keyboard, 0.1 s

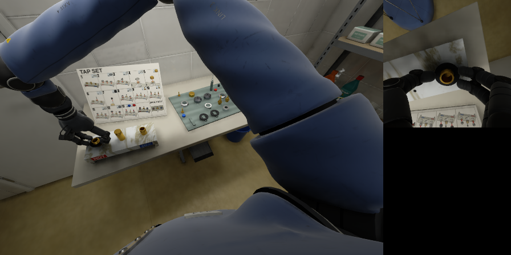R -441 509 341, 0 100 2, -100 0 2, 44, tips 0 -35 159, 15 31 160, -15 32 160. Base. Camera 591, 0 77 64, 100 0 0

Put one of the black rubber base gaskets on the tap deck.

> f3 x15
